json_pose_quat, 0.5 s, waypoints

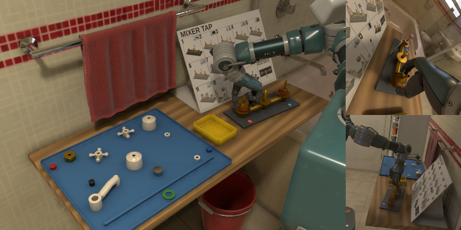R 419 -454 66, 0 0 -100, -56 -83 0, 44, tips 15 17 125, 24 75 125, 6 76 125, -10 40 66, -21 39 59. Base. Camera 49 486 698, 48 -67 -57, -81 -58 1
{"arm": {"position": [0.419, -0.454, 0.066], "rotation": [0.000, -0.956, 0.293, -0.002], "gripper": 0.044, "thumb": [0.015, 0.017, 0.125], "index": [0.024, 0.075, 0.125], "middle": [0.006, 0.076, 0.125], "ring": [-0.010, 0.040, 0.066], "little": [-0.021, 0.039, 0.059]}, "base": [0.000, 0.000, 0.000]}

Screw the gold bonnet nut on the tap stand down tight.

{"arm": {"rotation": [0.001, -0.999, -0.052, 0.001], "index": [0.024, 0.076, 0.125], "ring": [-0.010, 0.040, 0.065], "little": [-0.021, 0.039, 0.060]}}
